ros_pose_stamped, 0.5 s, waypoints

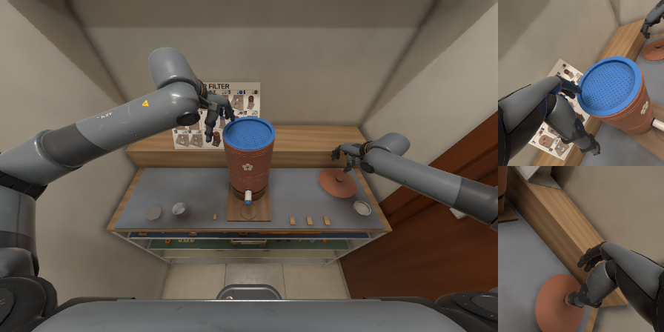R 592 -394 189, 3 -7 -100, 97 24 1, 56, tips 17 11 124, 27 83 125, 6 83 124, -13 41 66. L 561 93 404, 6 5 -100, -89 46 -3, 96, tips 17 13 122, 29 -106 123, 6 -107 124, -18 -106 121. Base. Head 0 50. Camera 127 0 727, 64 0 -77, 0 -100 0
right_pose: {position: {x: 0.5924, y: -0.3935, z: 0.1895}, orientation: {x: 0.617, y: 0.786, z: -0.017, w: 0.034}}
right_gripper: {position: 0.0556}
right_thumb: {thumb_x: 0.0166, thumb_y: 0.0108, thumb_z: 0.1237}
right_index: {index_x: 0.0268, index_y: 0.0826, index_z: 0.1246}
right_middle: {middle_x: 0.0056, middle_y: 0.0832, middle_z: 0.1241}
right_ring: {ring_x: -0.0132, ring_y: 0.0407, ring_z: 0.0663}
left_pose: {position: {x: 0.5606, y: 0.0925, z: 0.4037}, orientation: {x: -0.519, y: 0.854, z: 0.005, w: 0.036}}
left_gripper: {position: 0.0960}
left_thumb: {thumb_x: 0.0170, thumb_y: 0.0128, thumb_z: 0.1215}
left_index: {index_x: 0.0290, index_y: -0.1056, index_z: 0.1234}
left_middle: {middle_x: 0.0056, middle_y: -0.1071, middle_z: 0.1244}
left_ring: {ring_x: -0.0179, ring_y: -0.1065, ring_z: 0.1209}
base: {forward: 0.0000, left: 0.0000, turn_left: 0.000}
head: {pan: 0.000, tilt: 0.873}

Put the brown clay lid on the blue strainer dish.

right_pose: {position: {x: 0.6046, y: -0.4292, z: 0.1403}, orientation: {x: 0.642, y: 0.767, z: -0.004, w: 0.018}}
right_thumb: {thumb_x: 0.0167, thumb_y: 0.0104, thumb_z: 0.1237}
right_index: {index_x: 0.0266, index_y: 0.0825, index_z: 0.1246}
right_middle: {middle_x: 0.0056, middle_y: 0.0834, middle_z: 0.1242}
right_ring: {ring_x: -0.0134, ring_y: 0.0407, ring_z: 0.0660}
left_pose: {position: {x: 0.5369, y: 0.2636, z: 0.3282}, orientation: {x: -0.591, y: 0.777, z: 0.098, w: 0.190}}
left_thumb: {thumb_x: 0.0171, thumb_y: 0.0130, thumb_z: 0.1215}
left_index: {index_x: 0.0290, index_y: -0.1058, index_z: 0.1232}
left_middle: {middle_x: 0.0056, middle_y: -0.1073, middle_z: 0.1243}
left_ring: {ring_x: -0.0176, ring_y: -0.1063, ring_z: 0.1210}
head: {pan: 0.003, tilt: 0.872}
